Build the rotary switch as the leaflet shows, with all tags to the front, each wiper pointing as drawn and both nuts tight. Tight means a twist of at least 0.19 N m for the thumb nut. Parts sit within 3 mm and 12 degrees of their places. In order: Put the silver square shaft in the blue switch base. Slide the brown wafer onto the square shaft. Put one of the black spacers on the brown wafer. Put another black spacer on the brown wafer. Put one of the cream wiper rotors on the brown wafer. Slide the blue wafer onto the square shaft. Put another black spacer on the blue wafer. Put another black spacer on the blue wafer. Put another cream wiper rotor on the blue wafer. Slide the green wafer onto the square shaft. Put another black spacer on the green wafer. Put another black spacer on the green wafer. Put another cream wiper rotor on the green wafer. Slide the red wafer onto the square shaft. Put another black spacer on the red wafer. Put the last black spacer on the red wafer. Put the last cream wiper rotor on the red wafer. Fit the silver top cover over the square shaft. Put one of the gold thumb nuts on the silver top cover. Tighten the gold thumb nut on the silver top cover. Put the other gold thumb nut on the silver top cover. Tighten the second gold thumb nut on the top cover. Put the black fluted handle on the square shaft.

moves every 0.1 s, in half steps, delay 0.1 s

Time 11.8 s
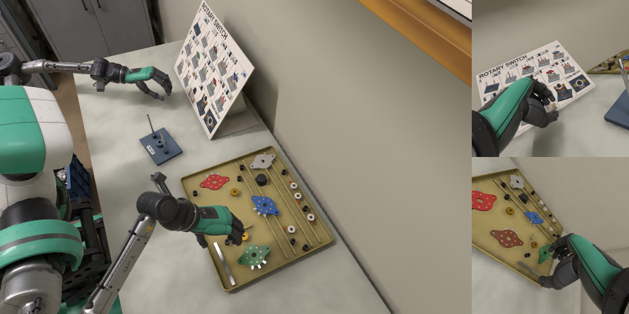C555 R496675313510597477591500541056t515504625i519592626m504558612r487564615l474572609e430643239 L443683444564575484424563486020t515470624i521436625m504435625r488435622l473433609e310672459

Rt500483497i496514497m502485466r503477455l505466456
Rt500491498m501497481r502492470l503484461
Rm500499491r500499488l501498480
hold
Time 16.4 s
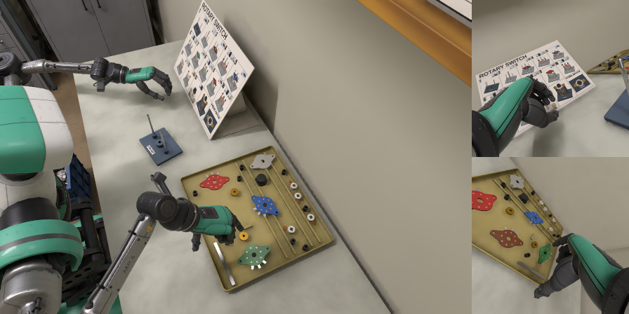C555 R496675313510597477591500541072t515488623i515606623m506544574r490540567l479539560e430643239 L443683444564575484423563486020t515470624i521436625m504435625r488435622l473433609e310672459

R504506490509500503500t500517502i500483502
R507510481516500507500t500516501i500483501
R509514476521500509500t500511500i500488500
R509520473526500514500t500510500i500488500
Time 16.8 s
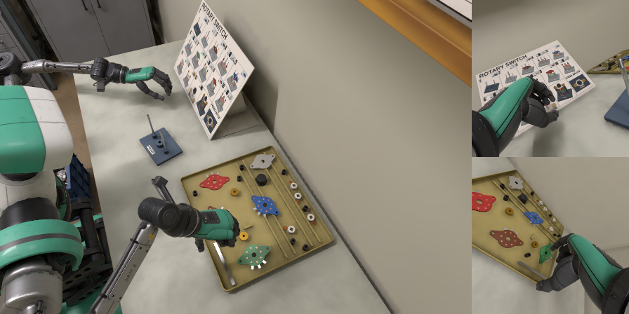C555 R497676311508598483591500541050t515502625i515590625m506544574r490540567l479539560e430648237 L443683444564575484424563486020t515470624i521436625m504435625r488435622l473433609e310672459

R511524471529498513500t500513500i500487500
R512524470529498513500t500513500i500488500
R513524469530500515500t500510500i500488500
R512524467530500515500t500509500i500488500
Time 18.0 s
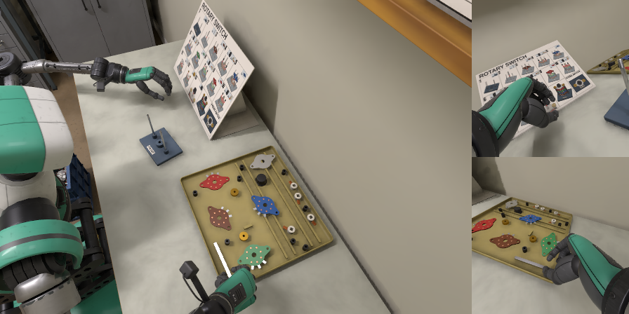C555 R503690295478586546590500544000t516539622i517553622m506543573r490540565l478539558e432705241 L443683444564575484423563486020t515470624i521436625m504435625r488435622l473433609e310672459

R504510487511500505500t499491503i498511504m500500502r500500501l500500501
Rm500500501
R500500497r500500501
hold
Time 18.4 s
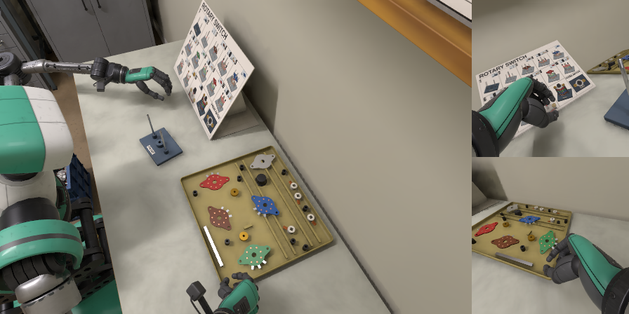C555 R504692293475582552590500544006t515532624i515562626m506543574r490540566l478539559e431707242 L443683444564575484423563486020t515470624i521436625m504435625r488435622l473433609e310672459

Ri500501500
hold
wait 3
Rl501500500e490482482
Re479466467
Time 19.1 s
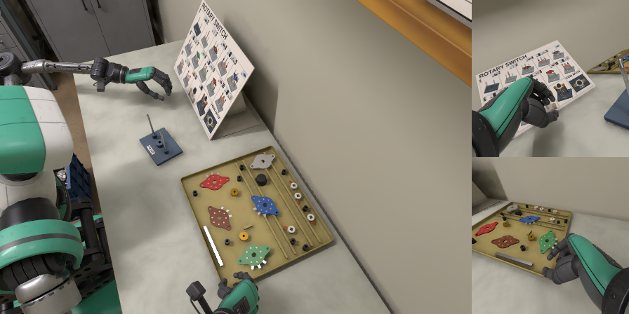C555 R504692293475582552590500544008t515530624i515563626m506543574r490540566l478539559e431707242 L443683444564575484423563486020t515470624i521436625m504435625r488435622l473433609e310672459

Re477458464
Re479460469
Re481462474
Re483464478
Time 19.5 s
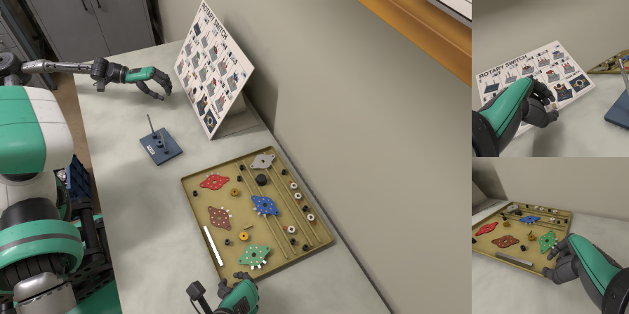C555 R504692293475582552590500544008t515530624i515563626m506543574r490540566l479539559e426697234 L443683444564575484424563486020t515470624i521436625m504435625r488435622l473433609e310672459

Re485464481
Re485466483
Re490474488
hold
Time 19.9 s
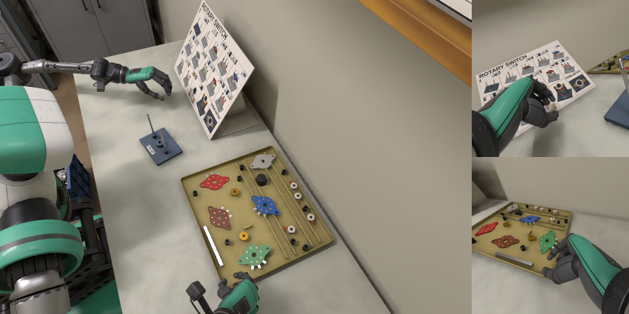C555 R504692293475582552590500544008t515530624i515563626m506543574r490540566l479539559e423690230 L443683444564575484424563486020t515470624i521436625m504435625r488435622l473433609e310672459

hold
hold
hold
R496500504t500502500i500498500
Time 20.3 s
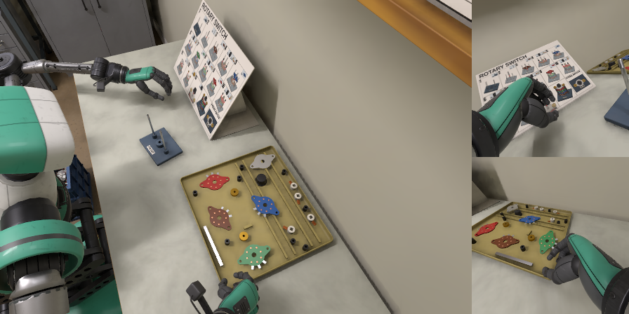C555 R504692293475582552590500544008t515530624i515563626m506543574r490540566l479539559e423690230 L443683444564575484424563486020t515470624i521436625m504435625r488435622l473433609e310672459

R495500509t500506500i500494500
R490502516
R488504519t500505500i501494500
R484504523t500505500i501494500
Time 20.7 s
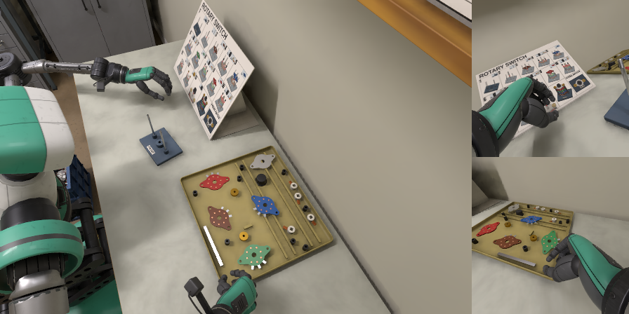C555 R502692295475582552590500544000t515535625i516558626m506543574r490540566l479539559e423690230 L443683444564575484423563486020t515470624i521436625m504435625r488435622l473433609e310672459

R484502526t500505500i501494500
R482502527t500505500
R482502527t500501499i500496499
R485502524t501512496i502487495m500500499r500500499l500500499
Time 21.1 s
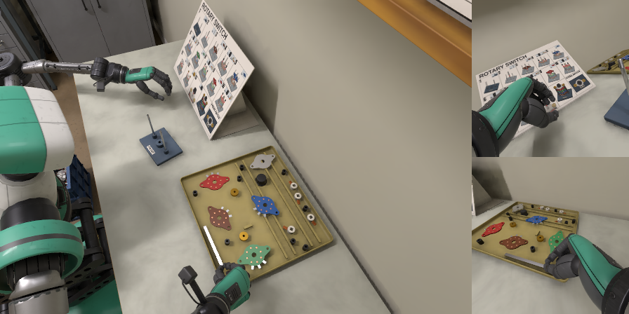C555 R499693300475582552590500544000t515540625i517552626m506543574r490540566l479539559e422692230 L443683444564575484423563486020t515470624i521436625m504435625r488435622l473433609e310672459

R489500520t503526488i505474487m500500497r500500497l500500498
R492500514t505538479i508463477l500500497
R493498510t506540477i509462475m500500497r500500497
R494498506m500500497r500500497l501501498
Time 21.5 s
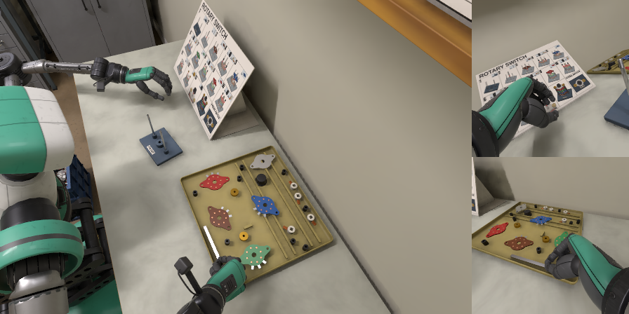C555 R497693304475582552590500544000t513542624i517549625m506543571r490540563l479539557e422692230 L443683444564575484423563486020t515470624i521436625m504435625r488435622l473433609e310672459

Rt509537478i508463475m500500497r500500497l501501498
R500500500500502500500t507495503i499507502m500500497r500500497l501501498
Rt508506499i500500501m500500498r500501498l500501498
hold
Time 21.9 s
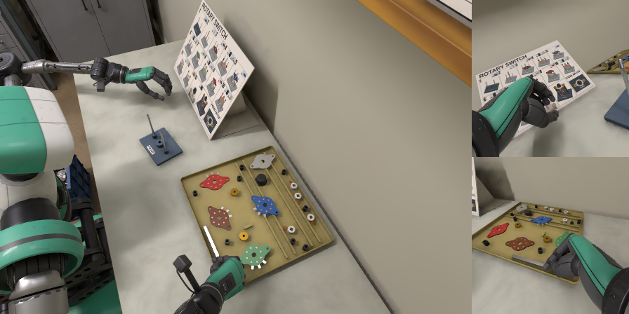C555 R496693305475582552590500543000t508552620i519537620m506545569r490540560l479540554e422692230 L443683444564575484423563486020t515470624i521436625m504435625r488435622l473433609e310672459

Rt512530481i506475481m500500497r499501498l500501498
Rt507491504i498512504m500499500r499500501l500499502
Ri497515506m500498503r500500504l500498504
Rt507492505i498512506m500498504r500499505
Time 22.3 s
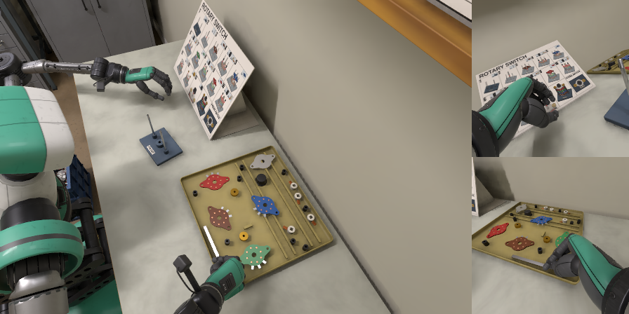C555 R496693305475582552590500543000t508552620i519537620m506545568r490541559l479541554e422692230 L443683444564575484423563486020t515470624i521436625m504435625r488435622l473433609e310672459

Rt511529483i505476483m500499501r500500502l500500501
R500500500t510517491i503486491m500500501r500500501l501500500
R501502499t507494501i498510502m500500502r500500502l501500502
R503506500t505477505i495528507m500499504l500500502
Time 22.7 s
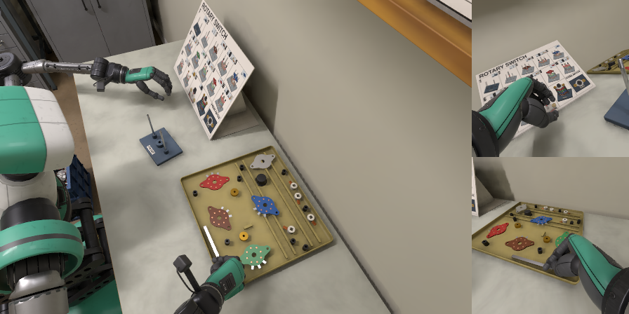C555 R497693305475582552590500543000t509555619i520534618m506545569r490541563l479540557e422692230 L443683444564575484423563486020t515470624i521436625m504435625r488435622l473433609e310672459

R504506501500498500500t505476505i495528507r500500502l500500502
R506506503t506480505m500500502r500500502l500500501
R506504503m500500501r500500501
R501504501m500500501
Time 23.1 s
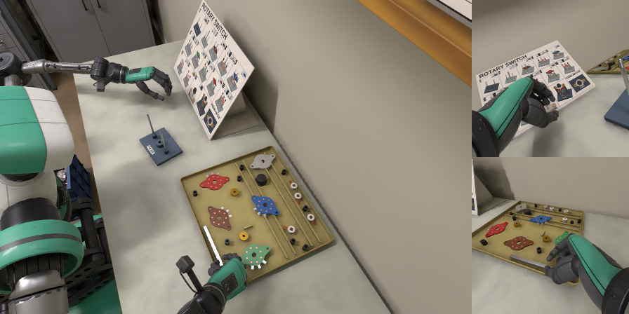C555 R498695305475582552590500544005t513532624i516561625m506544574r490540566l479539559e422692230 L443683444564575484423563486020t515470624i521436625m504435625r488435622l473433609e310672459

R500502500i500502500
Rt501498500
hold
hold
hold
Rt500497501
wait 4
R499502499t499496501
hold
R499502501
R500500500t499495501
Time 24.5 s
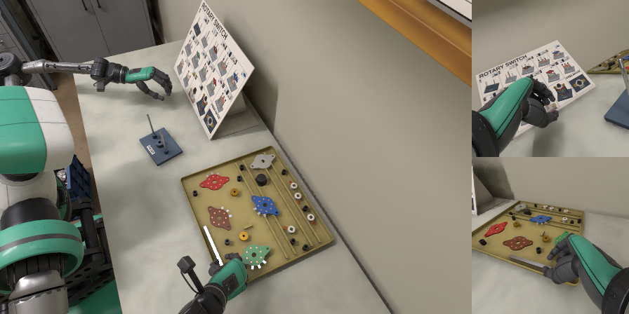C555 R498695305475582552590500544007t516532624i516563625m506544574r490540566l479539559e422692230 L443683444564575484424563486020t515470624i521436625m504435625r488435622l473433609e310672459

hold
hold
Rt498495501
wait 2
R499498501
Rt498494501
R500498500
Rt498495501
R501500499
R503500500
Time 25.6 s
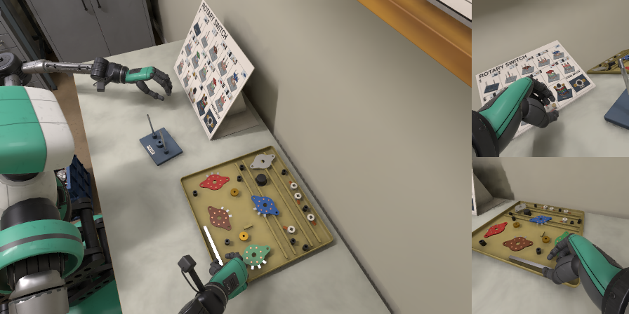C555 R498695305475582552590500544009t515530625i516563625m506544574r490540566l479539559e423691230 L443683444564575484423563486020t515470624i521436625m504435625r488435622l473433609e310672459

hold
Rt499497500
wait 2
Rt499499500
R499502499
hold
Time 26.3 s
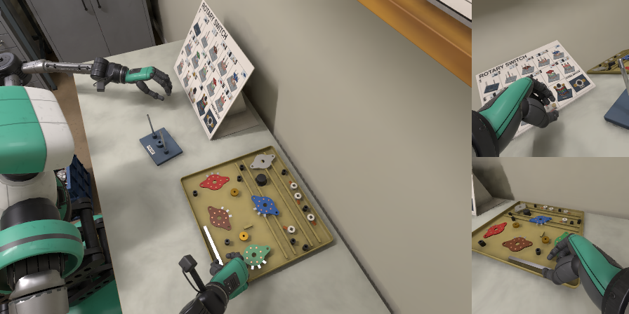C555 R499695305475582552590500544010t515528625i516563625m506544574r490540566l479539559e423691230 L443683444564575484423563486020t515470624i521436625m504435625r488435622l473433609e310672459

R500504500t499499499
R500504500
R500504500t499499500
R500504500
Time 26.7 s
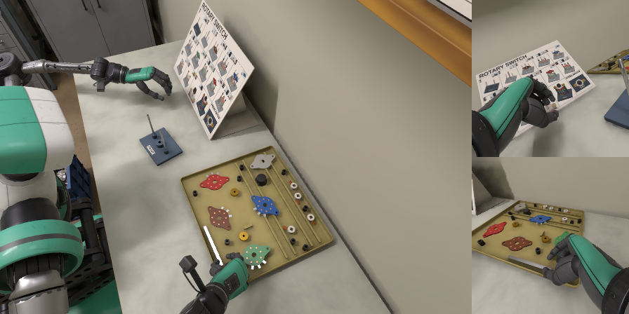C555 R499696305475582552590500544009t515530624i516563625m506544574r490540566l479539559e423691230 L443683444564575484423563486020t515470624i521436625m504435625r488435622l473433609e310672459

R499504499
R499504499
hold
R499504501
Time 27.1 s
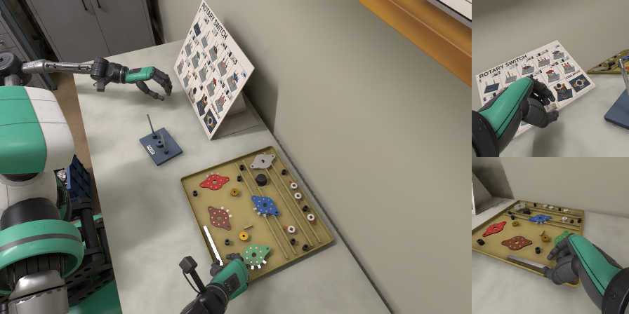C555 R499696305475582552590500544008t515531624i516563625m506544574r490540566l479539559e422692230 L443683444564575484424563486020t515470624i521436625m504435625r488435622l473433609e310672459

R499504501
R500498500t499497501
R499498499
Rt499496501
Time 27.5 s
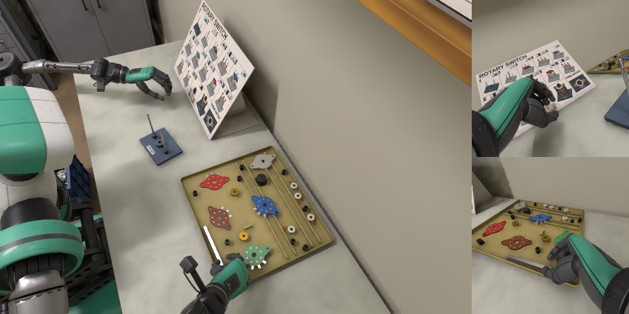C555 R499697305475582551590500544008t515531624i516563625m506544574r490540566l479539559e422692230 L443683444564575484423563486020t515470624i521436625m504435625r488435622l473433609e310672459

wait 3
Rt499495501
R499500501
hold
R499502501
R500502500t500495501
R501502501
hold
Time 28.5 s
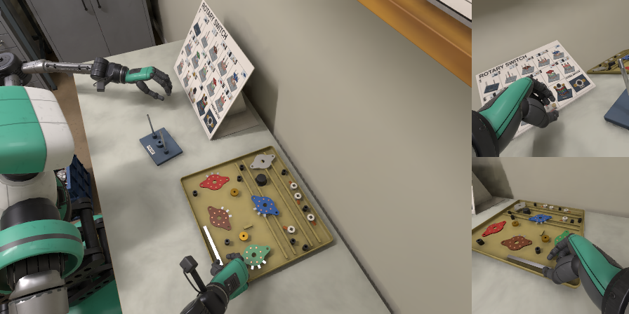C555 R499697306475582551590500544008t515531625i516563625m506544574r490540566l479539559e422692230 L443683444564575484423563486020t515470624i521436625m504435625r488435622l473433609e310672459

R501500501
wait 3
Rt499498500
R500500500
hold
Rt499499500
hold
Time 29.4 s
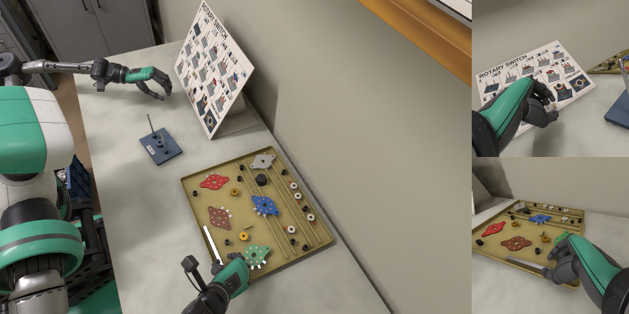C555 R499697306475582552590500544010t515529625i516563625m506544574r490540566l479539559e423691230 L443683444564575484424563486020t515470624i521436625m504435625r488435622l473433609e310672459

hold
R500500500t499500499
R501500501
R503502500
R506502500t500501500
R507500501
R507500504
